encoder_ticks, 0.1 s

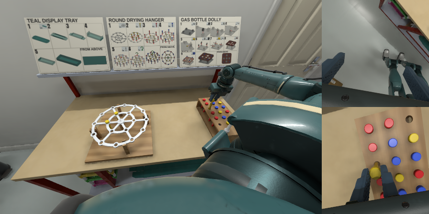R joints 97 103 -105 89 85 -70 19, 324 -645 993, 18 -11 -98, -51 -86 0, 20. L joints -24 116 29 103 114 -87 24, 406 398 1162, 0 0 -100, 0 -100 0, 110. Torso joints 475. Base. Head -37 42. Camera 96 -51 1410, 59 -45 -67, -61 -79 0
3147,3217,858,3064,3012,1250,2259,20,1779,3369,2375,3218,3342,1054,2322,110,475,0,0,2048,1622,2523

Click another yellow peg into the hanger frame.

3188,3214,897,3099,2996,1166,2291,0,1779,3369,2376,3217,3343,1053,2321,110,474,0,0,2048,1623,2523
